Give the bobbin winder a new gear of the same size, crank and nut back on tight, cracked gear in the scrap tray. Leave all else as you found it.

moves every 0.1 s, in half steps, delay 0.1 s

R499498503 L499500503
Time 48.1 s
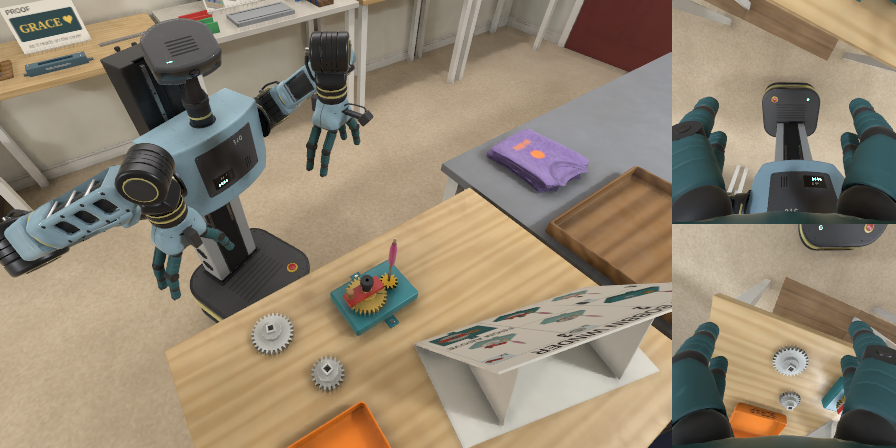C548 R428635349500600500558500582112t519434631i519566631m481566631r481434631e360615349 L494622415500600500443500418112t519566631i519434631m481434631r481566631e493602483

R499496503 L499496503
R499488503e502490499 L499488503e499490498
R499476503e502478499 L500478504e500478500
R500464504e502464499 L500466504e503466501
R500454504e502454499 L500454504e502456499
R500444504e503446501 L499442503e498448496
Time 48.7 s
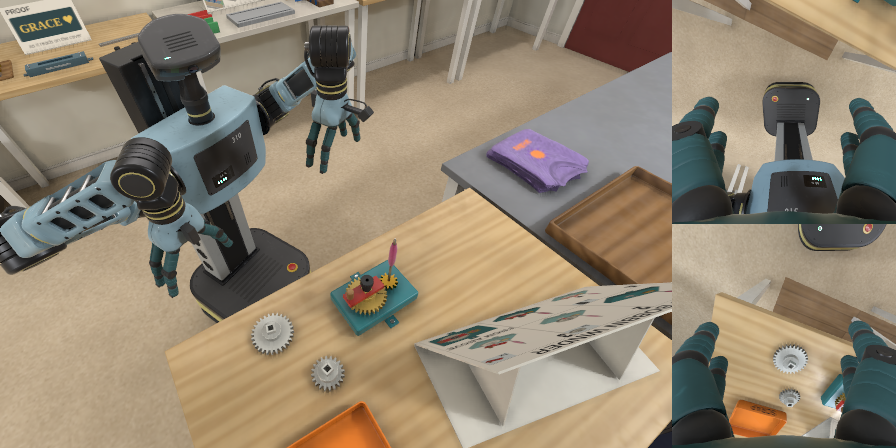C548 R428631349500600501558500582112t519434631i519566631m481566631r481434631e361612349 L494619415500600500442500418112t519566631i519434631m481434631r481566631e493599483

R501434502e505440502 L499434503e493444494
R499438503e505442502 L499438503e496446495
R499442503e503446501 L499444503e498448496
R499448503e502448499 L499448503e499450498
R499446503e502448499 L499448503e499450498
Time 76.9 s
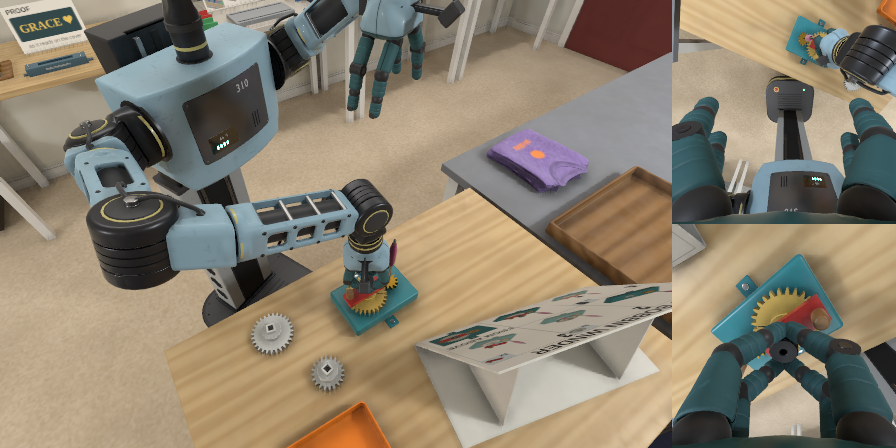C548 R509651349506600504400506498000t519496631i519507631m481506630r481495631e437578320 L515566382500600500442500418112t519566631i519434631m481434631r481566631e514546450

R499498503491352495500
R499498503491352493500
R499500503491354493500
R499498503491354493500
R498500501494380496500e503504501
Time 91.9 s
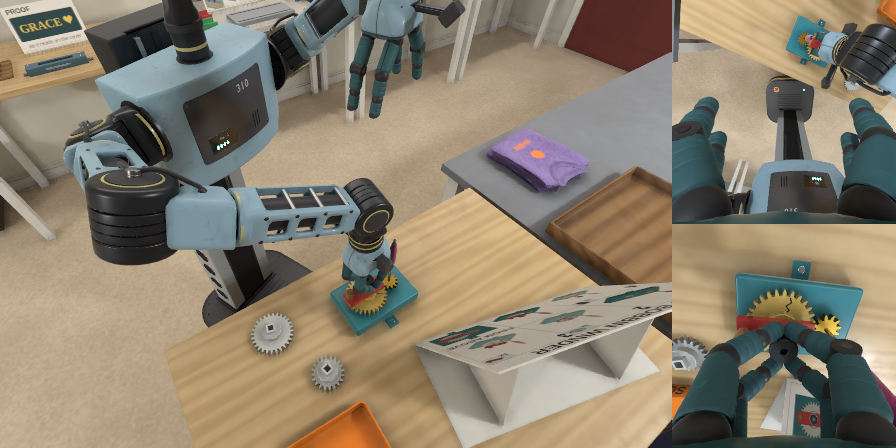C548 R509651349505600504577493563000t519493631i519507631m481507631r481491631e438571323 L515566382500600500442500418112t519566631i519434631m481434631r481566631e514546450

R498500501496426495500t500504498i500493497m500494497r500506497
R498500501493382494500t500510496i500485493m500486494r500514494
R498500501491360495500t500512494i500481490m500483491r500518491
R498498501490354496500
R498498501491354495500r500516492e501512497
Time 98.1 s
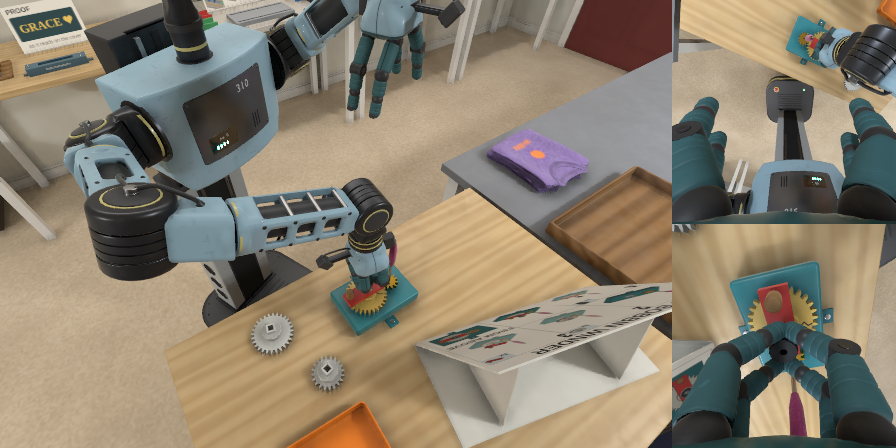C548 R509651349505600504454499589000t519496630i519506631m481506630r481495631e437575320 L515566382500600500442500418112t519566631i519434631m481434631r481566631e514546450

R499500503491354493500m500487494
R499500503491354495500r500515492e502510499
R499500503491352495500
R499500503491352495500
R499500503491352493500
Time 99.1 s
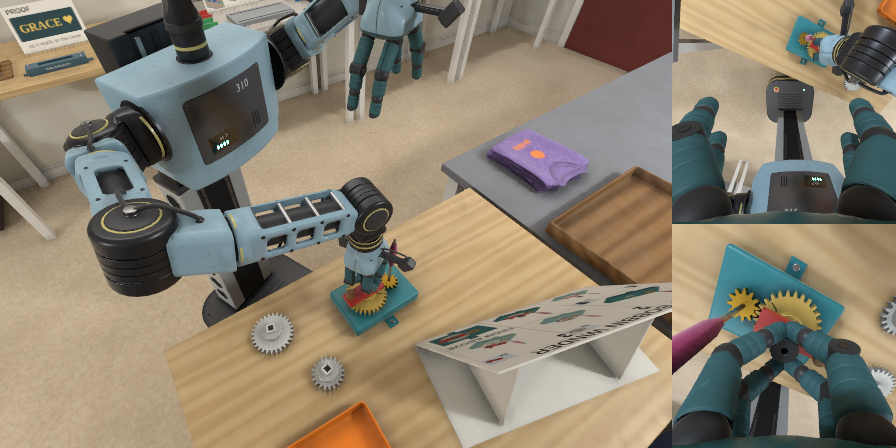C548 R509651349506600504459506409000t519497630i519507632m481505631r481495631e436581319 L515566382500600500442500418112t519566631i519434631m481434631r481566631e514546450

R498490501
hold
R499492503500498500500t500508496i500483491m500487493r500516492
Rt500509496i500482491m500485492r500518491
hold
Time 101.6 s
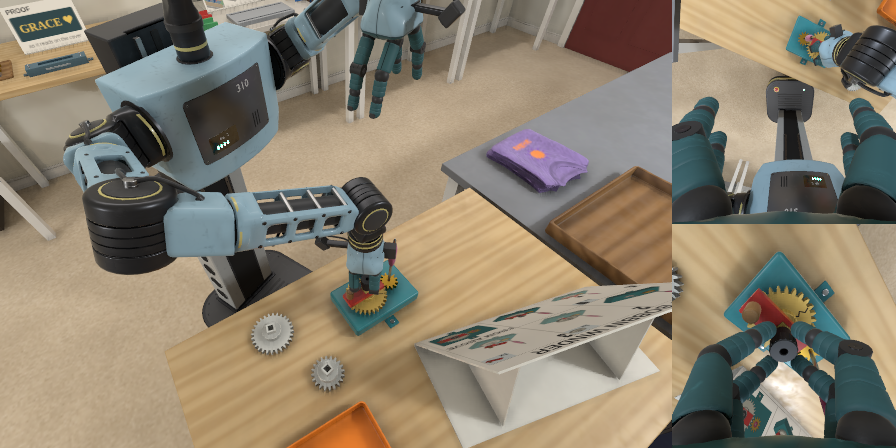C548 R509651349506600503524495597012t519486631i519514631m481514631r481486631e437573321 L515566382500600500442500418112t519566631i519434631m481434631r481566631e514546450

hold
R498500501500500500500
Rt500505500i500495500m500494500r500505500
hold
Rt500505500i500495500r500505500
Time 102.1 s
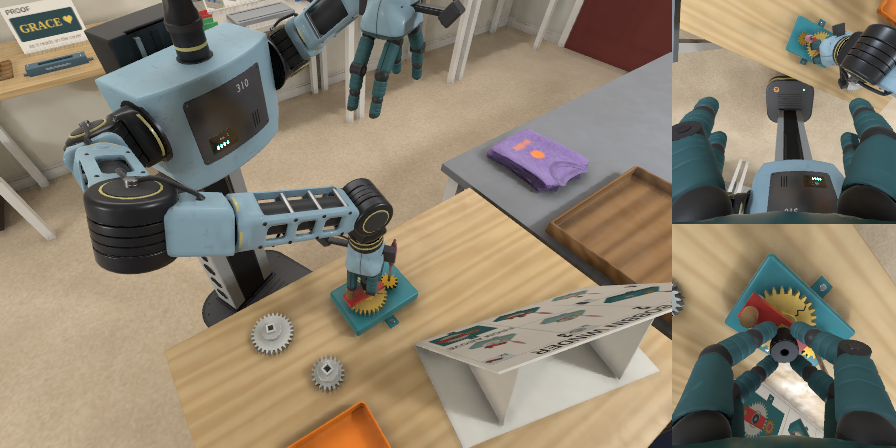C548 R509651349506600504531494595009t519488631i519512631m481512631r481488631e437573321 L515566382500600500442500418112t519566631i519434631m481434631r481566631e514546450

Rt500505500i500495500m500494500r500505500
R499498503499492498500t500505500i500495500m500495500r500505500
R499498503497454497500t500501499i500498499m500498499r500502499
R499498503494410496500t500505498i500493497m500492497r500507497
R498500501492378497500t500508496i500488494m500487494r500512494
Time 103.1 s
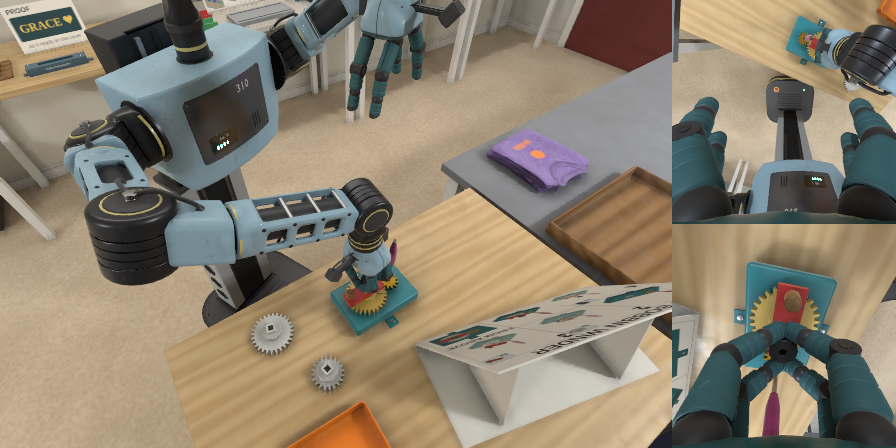C548 R509651349506600504424502566000t519495631i519506631m481505631r481494631e437576320 L515566382500600500442500418112t519566631i519434631m481434631r481566631e514546450

R499500503491362495500
R499500503491362495500
R498500501491364495500
R498498501493362494500
R498498501493362494500
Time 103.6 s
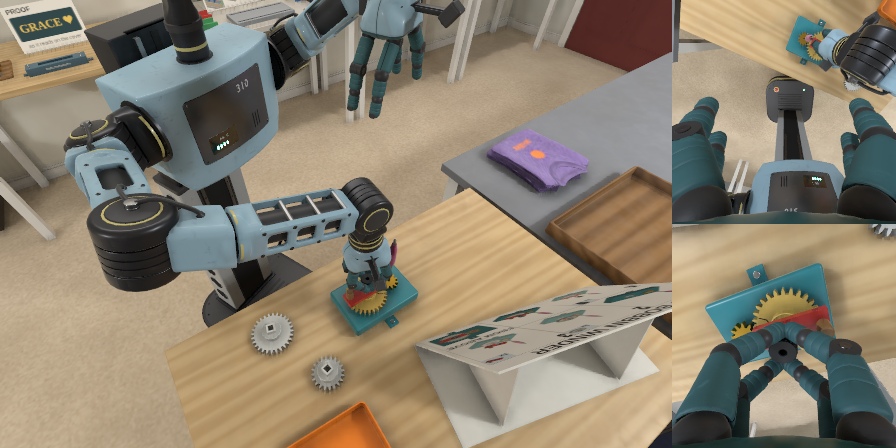C548 R509651349505600504406506467000t518495630i519506631m481505631r481494631e437579319 L515566382500600500442500418112t519566631i519434631m481434631r481566631e514546450

R500498500493370494500e500502500
R500494500494410496500
R499490503497454497500
R499490503
Rt500508496i500486493m500486493r500514493
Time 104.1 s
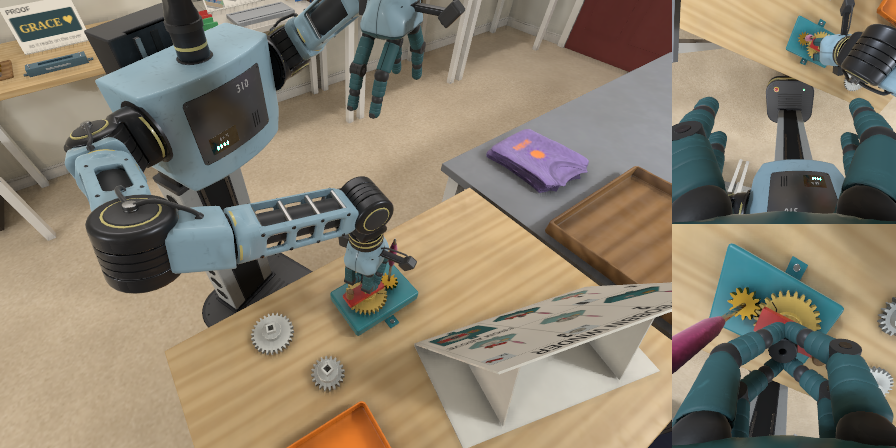C548 R509650349506600504451506413000t518495630i519506631m481505631r481494631e436579319 L515566382500600500442500418112t519566631i519434631m481434631r481566631e514546449

Rt500506498i500488495m500489495r500511495
hold
hold
R498484501500504500500t500507497m500488494 Lt500488500i500512500m500512500r500488500
R496470495500508500500 L498504501500504500500
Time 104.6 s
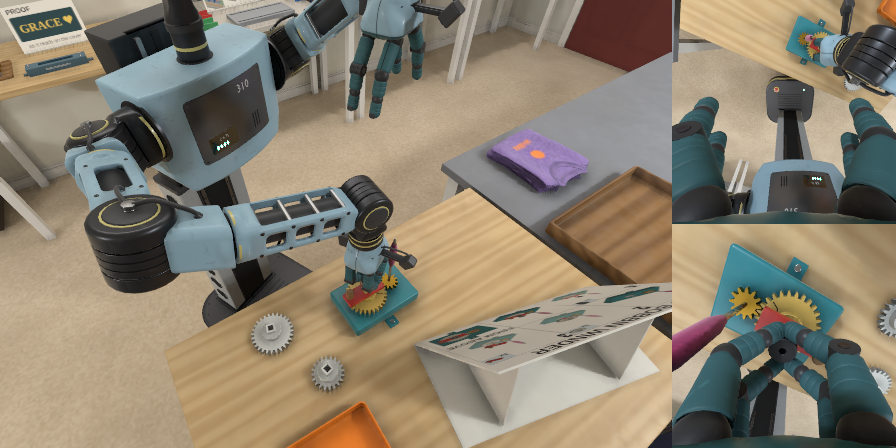C548 R509650349506600504451506413000t519495631i519506631m481505631r481494631e436579319 L515566382500600500442500418112t519566631i519434631m481434631r481566631e514546449

R493462477498520501500 L492528490500520500500t500489500i500511500m500511500r500489500e502502499
R483466455499530503500 L484558478500540500500t500489499i500510499m500510499r500490499e504502500
R471482436499538503500 L480586467500558500500t500489500i500511500m500511500r500489500e507510495
R459500428499544503500 L479602459500568500500t500489500i500511500m500511500r500489500e515526485
R448514428499546503500 L478610457500574500500t500488500i500512500m500512500r500488500e520540476
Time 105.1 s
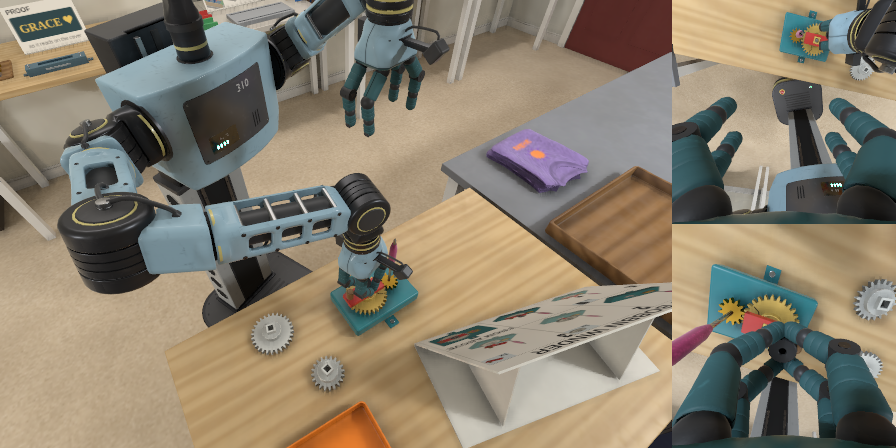C548 R506644341506600502435505424000t519495631i519506631m481505631r481494631e432576317 L513576378500600501424501435078t519546631i519452631m481452631r481548631e515546449

R440520434499546503500 L478612457498574501500t500488500i500511500m500511500r500488500
R433524439499546503500 L478612457498576501500t500489500i500511500m500511500r500489500
R430524442499546503500 L478612457498576501500t500495500i500505500m500505500r500495500
R429526443500546504500t500508496i500487493m500487493r500513493 L480612456498576501500t500497500i500505500m500505500r500495500
R429526445500546504500t500509495i500485492m500485492r500515492 L482612458498576501500t500497499i500505499m500505499r500495499
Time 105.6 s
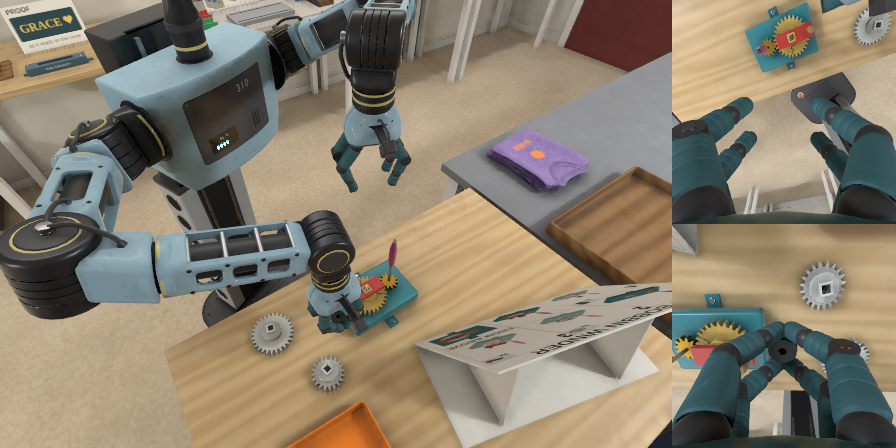C548 R493648326505600500413504452000t519495631i519506631m481505631r481494631e418577310 L509601367500600501401501487051t519532631i519465631m481465631r481535631e519556443

R429526445500546504500t500510495i500483491m500484491r500517491 L484612457498576501500t500487497i500520496m500520496r500480496
R430526447502544504500t500508496i500486493m500486493r500514493 L487612458498576501500t500495499i500508499m500508499r500492499
R430526447502544504500t500507497i500488494m500488494r500512494 L489614457498576501500t500503501i500499501m500499501r500502501
R429526449502546504500 L496614458497576499500
R429526449499546503500 L506614458497574499500i500493501m500493501r500507501
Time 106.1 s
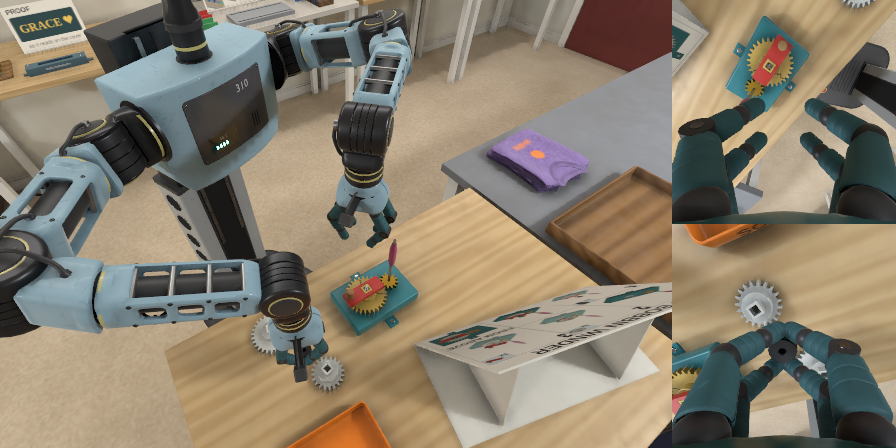C548 R477655313502600500401502484000t519495630i519506631m481505631r481494631e403581307 L506626357500600501410500543038t519528631i519474631m481474631r481526631e519570433

R430528451499546503500 L517610463497574499500
R435536453499544503500 L520606470498568501500
R444542460502542504500 L518598480498560501500
R461544473501532502500 L511584489497540499500
R478540488501522502500 L506568498
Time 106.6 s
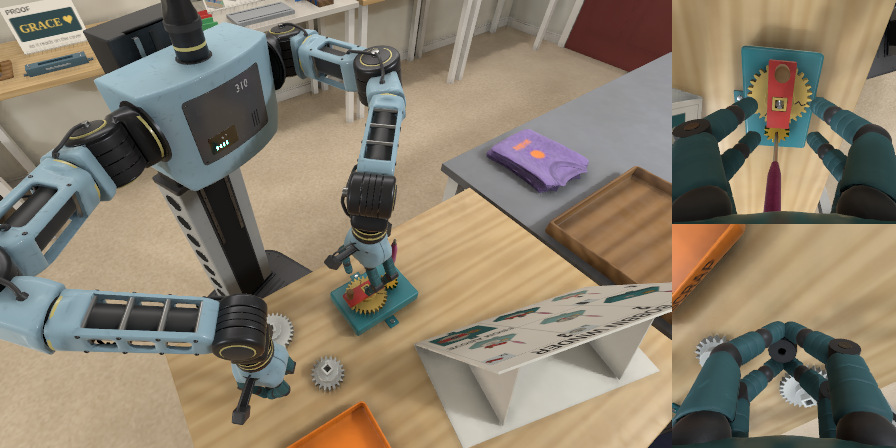C548 R463663303501600500402501518000t519495631i519506631m481505631r481494631e390585307 L509650350500600501443499582046t519531631i519469631m481469631r481531631e517584426

R490532498 L501548502
R496524502 L500534504
R499514503
L501508502
hold
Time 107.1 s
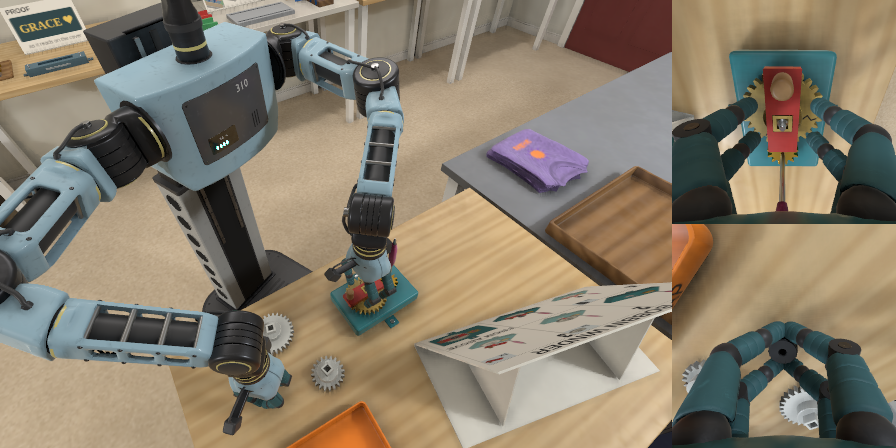C548 R461669301500600500403500525000t519495631i519506631m481505631r481494631e389587307 L509659349500600500447500585046t519531631i519469631m481469631r481531631e516589425

hold
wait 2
L500498504
Lt500495500i500505500m500505500r500495500
hold
Lt500495500i500505500m500505500r500495500
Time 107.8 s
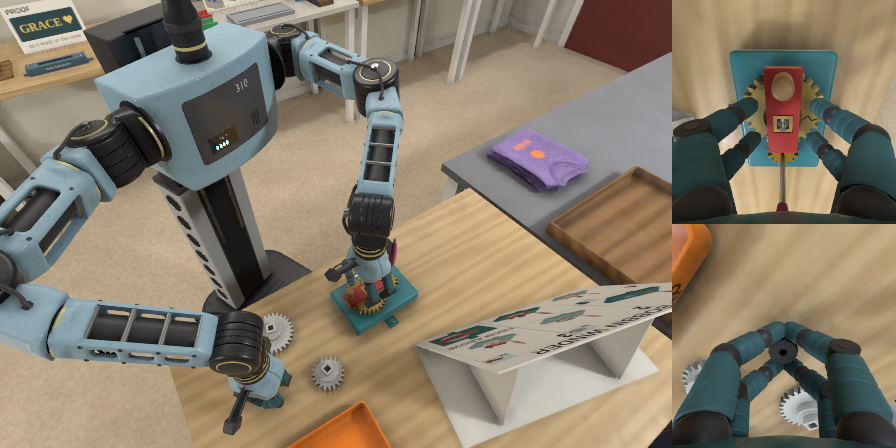C548 R461669301500600500403500525000t519495631i519506631m481505631r481494631e389587307 L509659349500600500447500585042t519529631i519470631m481470631r481529631e516589425

Lt500494500i500505500m500505500r500495500
Lt500494500i500505500m500505500r500495500
Lt500494500i500505500m500505500r500495500
Lt500494500i500505500m500505500r500495500
Lt500499500i500505500m500505500r500495500
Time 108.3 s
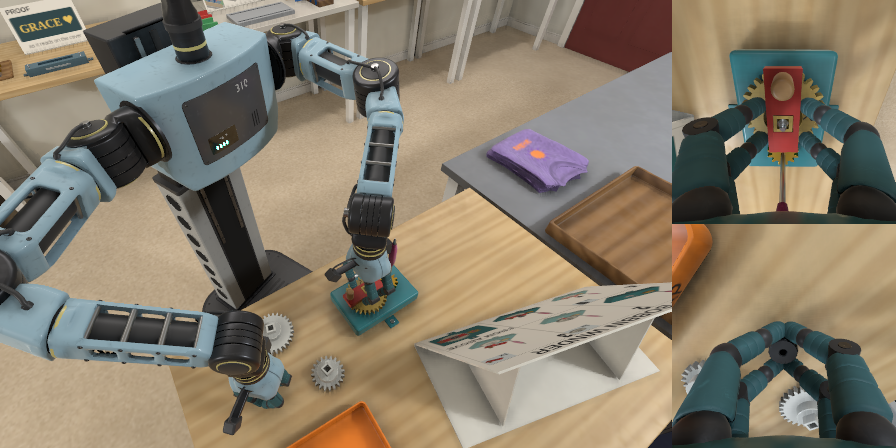C548 R461669301500600500403500525000t519495631i519506631m481505631r481494631e389587307 L509659349500600500447500585028t519521631i519477631m481477631r481522631e516589425

Lt500498500i500501500m500501500r500499500
L499496503t500495498i500507498m500507498r500494498
L499490503t500490496i500513495m500513495r500487495
L499482503t500487496i500518494m500517494r500483494
L499472503
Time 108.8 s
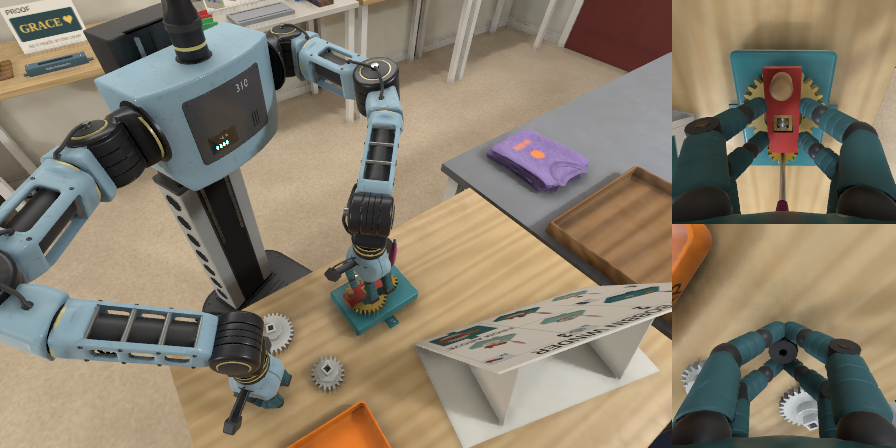C548 R461669301500600500403500525000t519495631i519506631m481505631r481494631e389587307 L509658349500600500447500585025t519519631i519478631m481479631r481520631e516589425

L499462503t500489496i500517494
L499464503
hold
hold
L502496504501500502500
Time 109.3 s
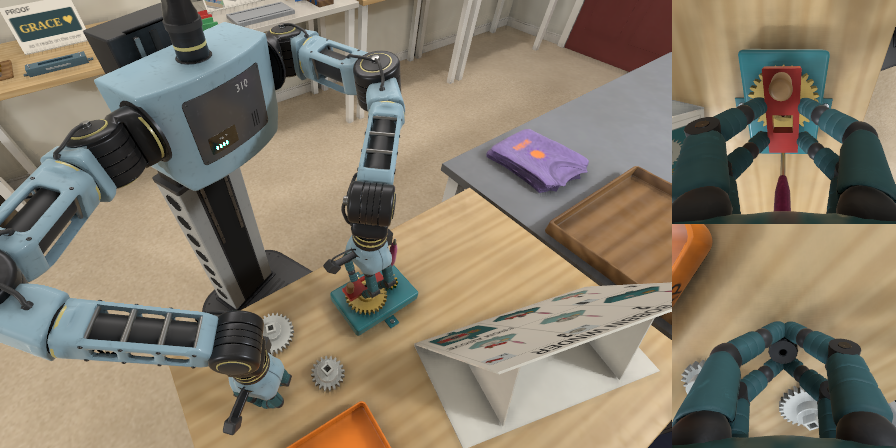C548 R461669301500600500403500525000t519495631i519506631m481505631r481494631e389587307 L509652349501600500447501585024t519519631i519478631m481479631r481520631e516586425

hold
hold
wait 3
L498498505
hold
hold
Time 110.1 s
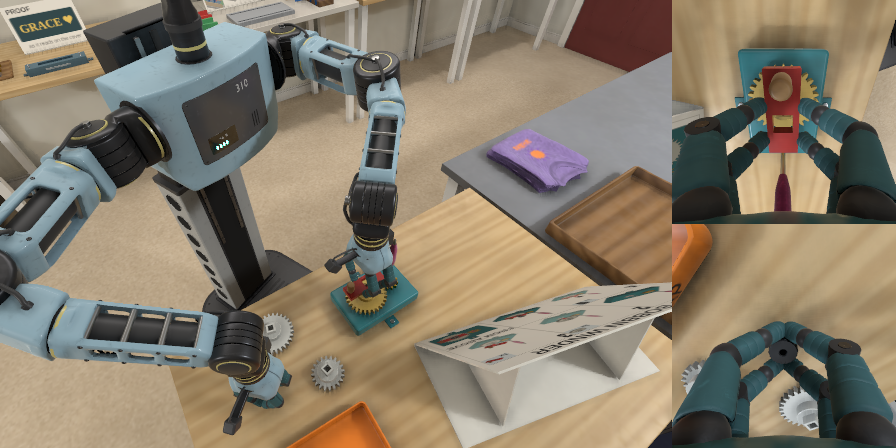C548 R461669301500600500403500525000t519495631i519506631m481505631r481494631e389587307 L509652349500600500447500585024t519519631i519478631m481479631r481520631e516586425

hold
R501502502t500507497i500489495m500489495r500511495
R501504502t500501499i500495497m500496497r500505497
Rt500489500i500508499m500509499r500492499
R499502503t500482500i500517500m500518500r500483500
Rt500483501i500517501m500518501r500483501
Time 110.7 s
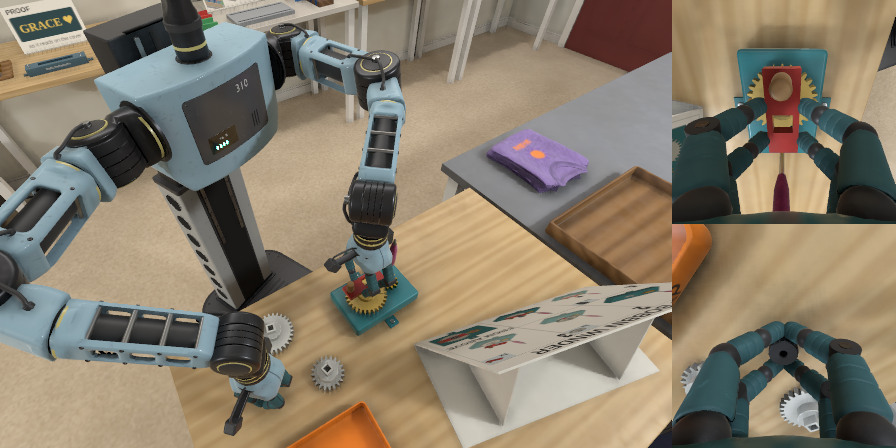C548 R461669301500600500403500525000t519493631i519507630m481506631r481493631e390587307 L509652350500600500447500585024t519519631i519478631m481479631r481520631e517586426

Ri500513501m500513501
Rm500506500r500494500
hold
hold
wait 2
R500498504
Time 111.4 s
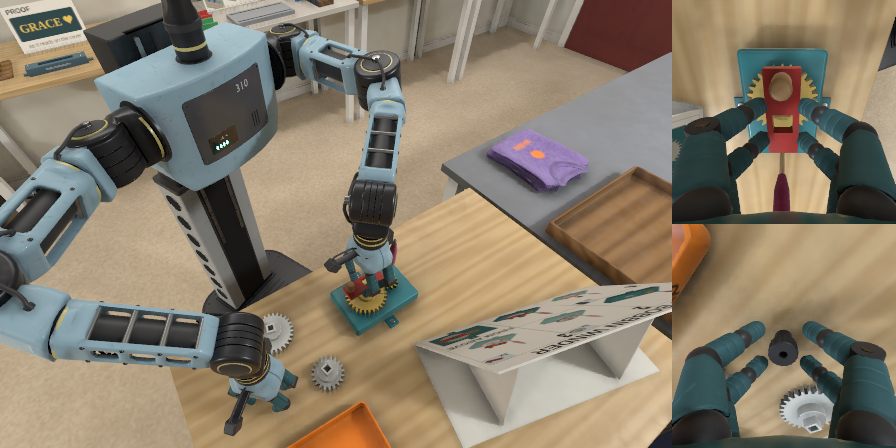C548 R461670302500600500403500525032t519476631i519524631m481524631r481476631e389587307 L509652350500600500447500585024t519519631i519478631m481479631r481520631e517586426

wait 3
R501484502t500498500i500502500m500502500r500498500 L484486528500498500500
R502468504500502500500e503486501 L470472554500496500500
R506446510500506500500 L464458584500494500500
R515436520498512501500 L469452604500494500500
R537440543500522500500 L491454614500494500500
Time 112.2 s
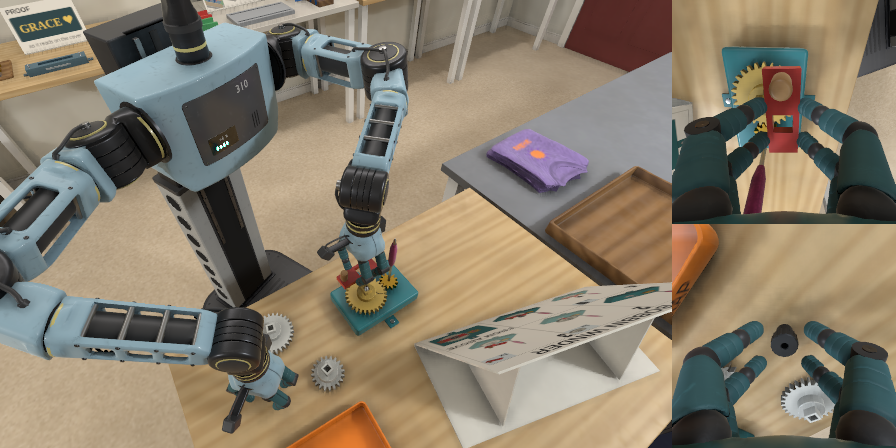C548 R462665302500600500403500526036t519474631i519526631m481525631r481474631e389585307 L505648357500600500445500584024t519519631i519478631m481479631r481520631e521583432

R562454565500530500500 L518460616501494502500
R582468583500536500500 L551472611503494501500e539482605
R592476592501538502500 L575482603503494501500e531486606
R594480595500540500500 L595490588503492501500
R592482596500540500500 L604498578503492501500
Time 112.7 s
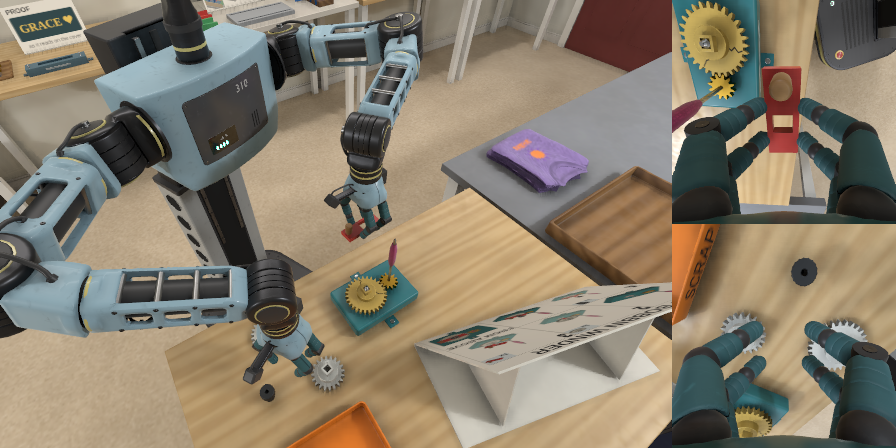C548 R475655315500600500411500546036t519474631i519526631m481526631r481474631e402581307 L511640380501600499442501581024t519519631i519478631m481479631r481520631e531577454

R592482596499540498500 L610502567503492501500
R592482596502540499500e609484537 L611508558502494499500
R594484595501540497500 L604510548502494499500t500490497i500518493m500517494
R591486594501540497500 L591510536
R580502584499536498500 L558506524
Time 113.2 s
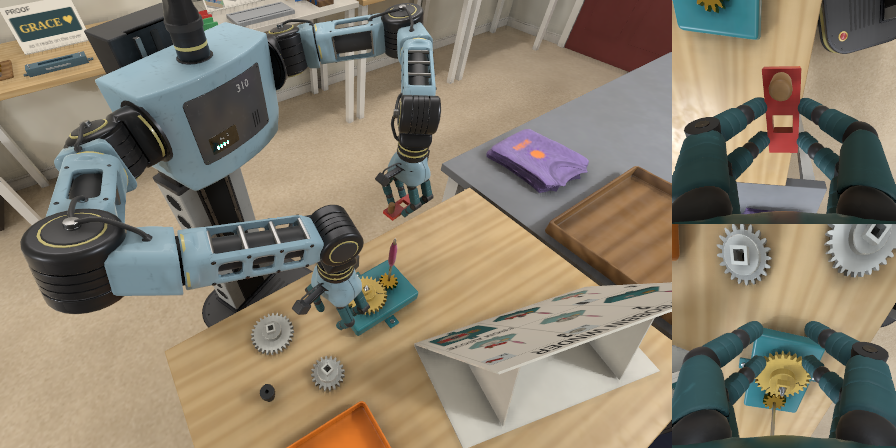C548 R496652336499600500430499571036t519474631i519526631m481526631r481474631e426578313 L534641394500600500437500578024t519519631i519478631m481479631r481520631e534579471

R566518570499532498500 L526502511499498498500
R540538544501522497500
R517546521501512497500
R502544504
R497534499
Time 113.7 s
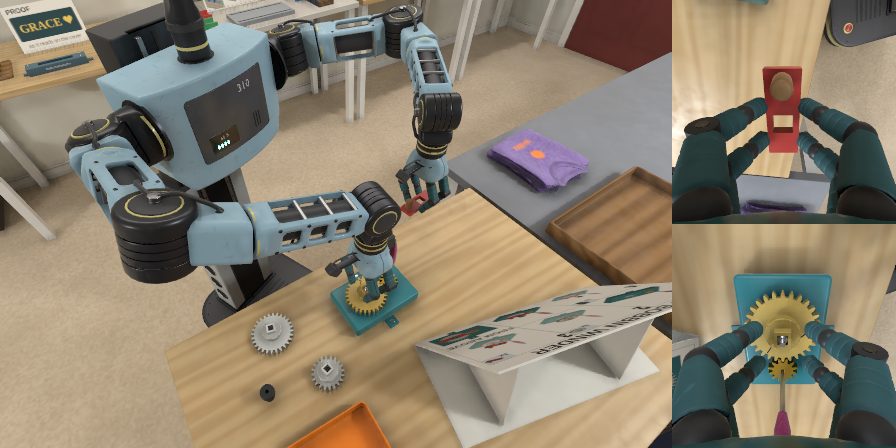C548 R510656350499600500447499584036t519474631i519526631m481526631r481474631e441580322 L542642397500600499436500577024t519519631i519479631m481479631r481520631e534580473

R497520499 L498498501
hold
R497502499
hold
hold
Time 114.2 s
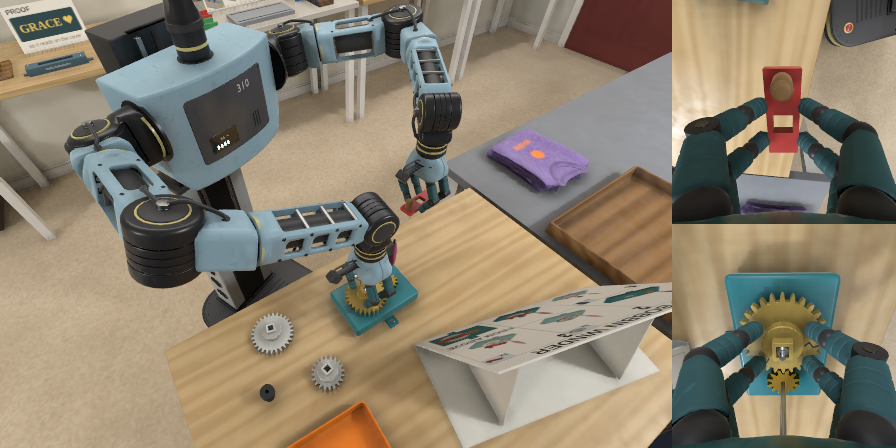C548 R510661349500600500447500585036t519474631i519526631m481526631r481474631e442583323 L542642397500600499436501577024t519519631i519479631m481479631r481520631e534580473

hold
hold
R497500499 L495498498
R497500497
hold
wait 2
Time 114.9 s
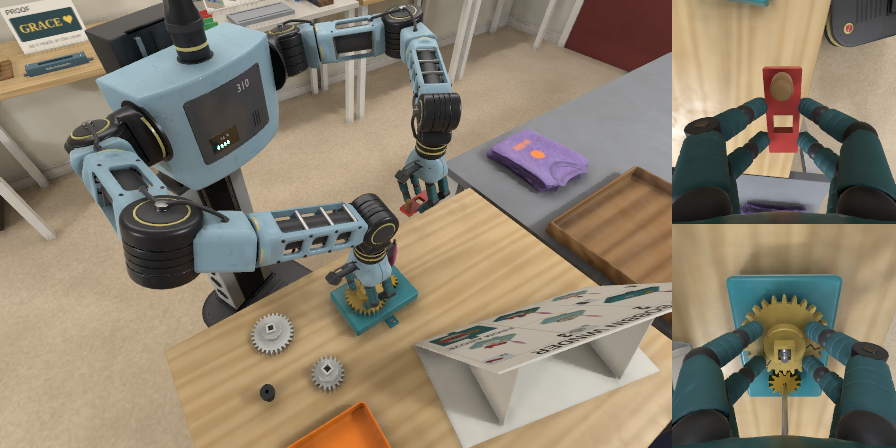C548 R509661349500600500447500585036t519474631i519526631m481526631r481474631e441583322 L542642397500600499436501577024t519519631i519479631m481479631r481520631e534580473

Rt499506500i500494500m500495500r500505500
hold
R496498502t500506500m500495500
Rt500506500i500494500m500495500r500505500
R498494501t500506500i500494500m500495500r500505500
R498486501t500501500i500499500m500495500r500505500
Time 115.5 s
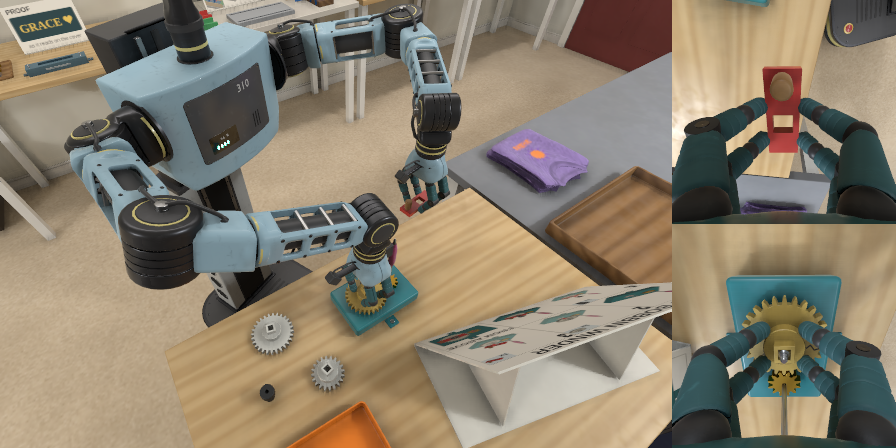C548 R509661349500600500447500585023t519481632i519520632m481520631r481480631e441583322 L542642397500600499436500577024t519519631i519479631m481479631r481520631e534580473

R498476501t500500499m500500499r500502500
R498464501t500505498i500493497m500494498r500504498
R498456501t500508498i500490497m500492498r500506498
R498450501t500508498i500489497m500491498r500507498
R498450501t500507498i500490497m500491497r500508498 L498498501
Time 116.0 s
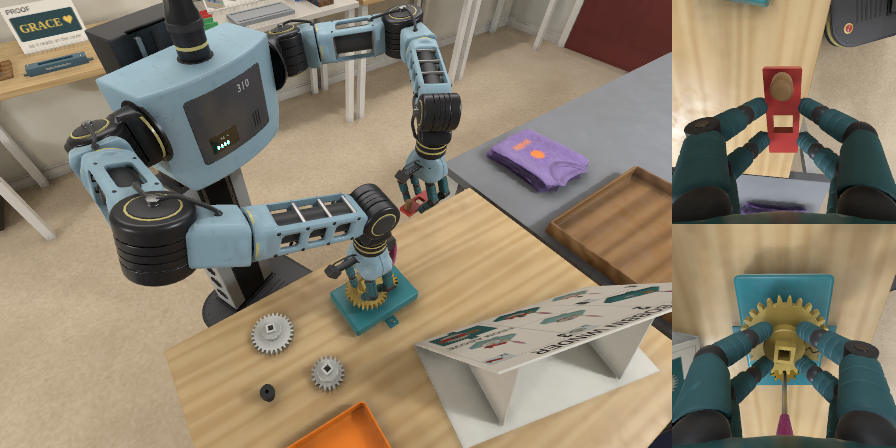C548 R509655349500600500447500585019t519483631i519518631m481518631r481483631e440580322 L542642397500600499436500577024t519519631i519479631m481479631r481520631e534580473

R498464501t500507498i500490497m500491497
hold
Rm500491497
hold
hold
R488490472
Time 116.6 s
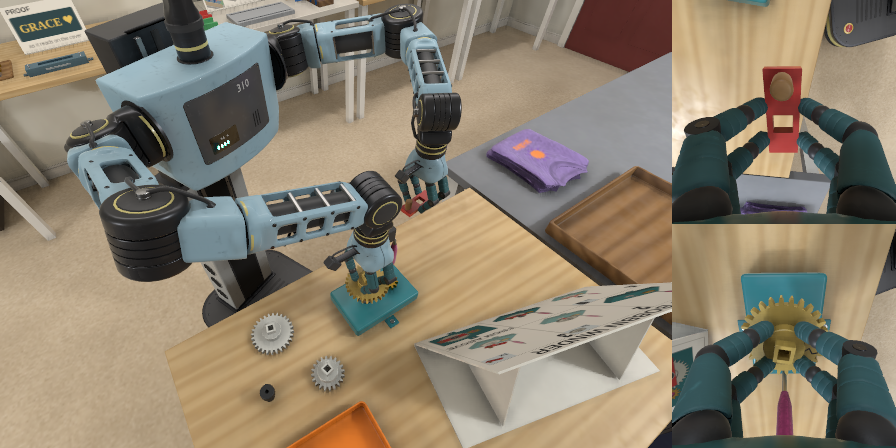C548 R509649349500600500447500585017t519484631i519517631m481517631r481484631e440578322 L542642397500600499436500577024t519519631i519479631m481479631r481520631e534580473

R480484441
R472484408
R467488390
R465494380
R465498378e452504474
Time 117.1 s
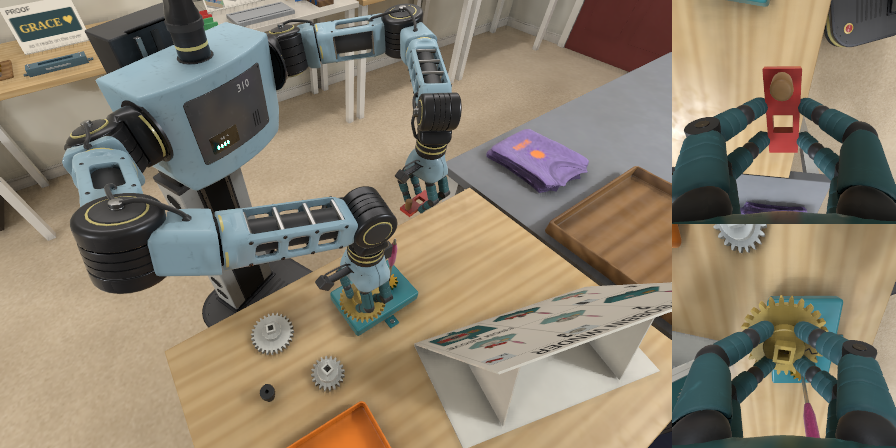C548 R506647336500600500447500585017t519484631i519517631m481517631r481484631e432577317 L542642397500600499436501577024t519519631i519479631m481479631r481520631e534580473

R465504378e458508478
R464506376e464508482
R464510376
R464510376
R465512378
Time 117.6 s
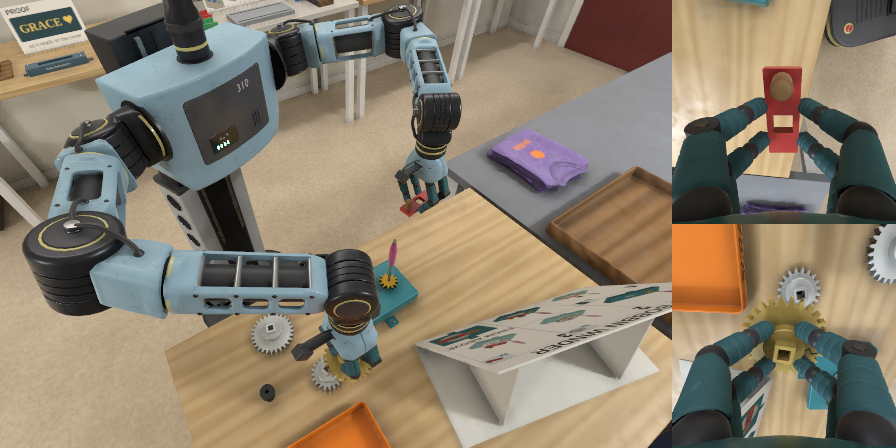C548 R498648308500600501447499585017t519484631i519517631m481517631r481484631e423579312 L542642396500600499436501577024t519519631i519479631m481479631r481520631e534580473

R465514380
R464518383
R467522388
R472536408i501492497r501507497
R480546432
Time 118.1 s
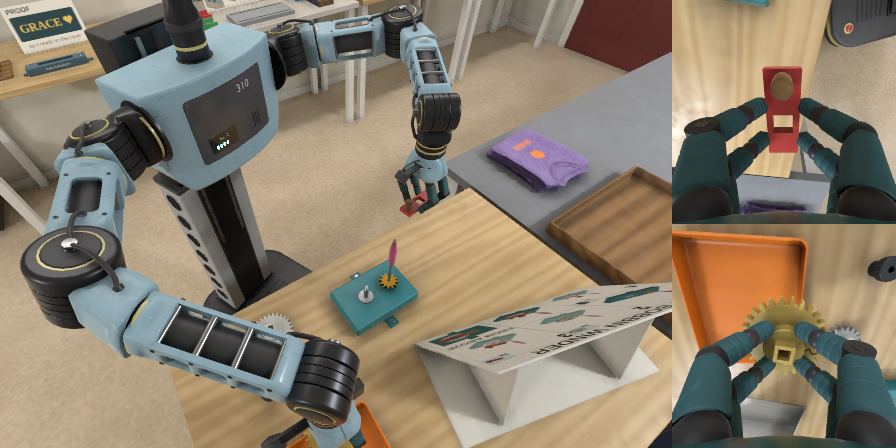C548 R491652281500600501447499585017t519484631i519517631m481517631r481484631e421584310 L542642396500600499436501577024t519519631i519479631m481479631r481520631e534580473

R489538463
hold
hold
R499498503
hold
